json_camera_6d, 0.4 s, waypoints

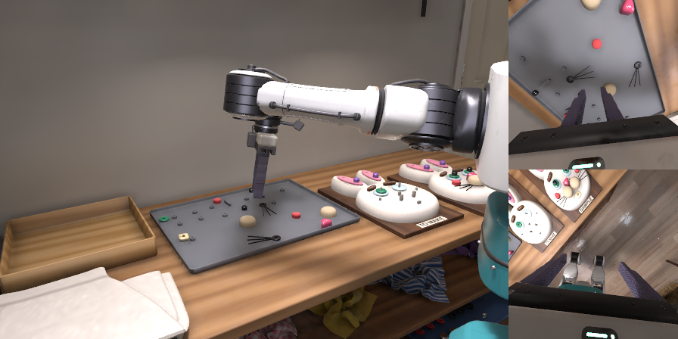R 676 -138 790, 3 94 33, 89 12 -43, 128. L 8 59 1059, -13 96 25, 10 26 -96, 37. Base. Camera 1238, -3 -94 -33
{"right": {"position": [0.676, -0.138, 0.790], "rotation": [0.446, -0.304, 0.842, 0.895, 0.123, -0.429], "gripper": 0.128}, "left": {"position": [0.008, 0.059, 1.059], "rotation": [0.986, 0.102, 0.130, 0.099, 0.264, -0.959], "gripper": 0.037}, "base": [0.000, 0.000, 0.000]}

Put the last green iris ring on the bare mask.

{"right": {"position": [0.676, -0.137, 0.790], "rotation": [0.446, -0.304, 0.842, 0.895, 0.122, -0.430], "gripper": 0.128}, "left": {"position": [-0.137, 0.077, 1.055], "rotation": [0.936, 0.132, 0.325, 0.281, 0.273, -0.920], "gripper": 0.038}, "base": [0.000, 0.000, 0.000]}
